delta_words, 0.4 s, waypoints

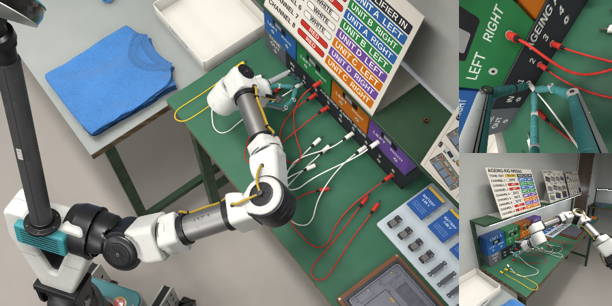R 31 1795 1131, 62 63 46, -51 77 -38, 13, tips 0 -24 199, 6 1 196, -8 1 197. Base. Camera 1829, -8 89 46, 100 9 0

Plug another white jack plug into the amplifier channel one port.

R right 13 up 4 away 9 tipaway 0 open 4i484497494m517497494 B500500500
